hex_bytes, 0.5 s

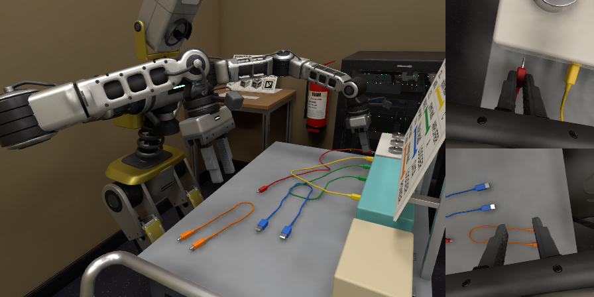R -7 264 547, 25 96 -15, -51 0 -86, 36. L 477 392 971, 26 96 -15, -51 0 -86, 11. Base. Camera 1292, -1 37 93, 100 3 0

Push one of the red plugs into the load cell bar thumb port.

800800800800800800AB982F8137E9800800800FFF800800800
